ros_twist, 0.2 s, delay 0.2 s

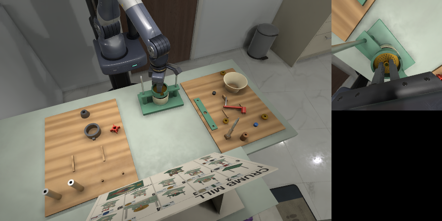R 491 131 942, 0 -1 -100, 87 -49 1, 15. Base. Camera 1039 -62 1582, -53 22 -82, 38 93 0

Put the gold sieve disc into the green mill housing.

twist: {linear: {x: 0.000, y: 0.000, z: 0.000}, angular: {x: 0.00, y: 0.00, z: 0.00}}
gripper: {position: 0.028}
cmd_vel: {linear: {x: 0.000, y: 0.000}, angular: {z: 0.00}}
